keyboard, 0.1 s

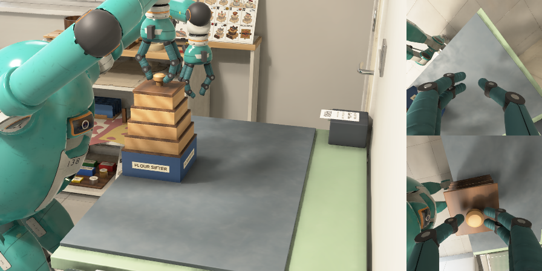R -106 422 1432, 1 100 -1, 92 -1 -39, 35, tips 0 -27 145, 12 25 147, -12 25 146. L -10 556 1718, 0 100 0, 87 0 49, 21, tips 0 16 146, 12 -23 146, -12 -22 146. Base. Camera 688, 0 38 93, 100 -1 0

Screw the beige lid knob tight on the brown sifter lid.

R> q11 L> x1
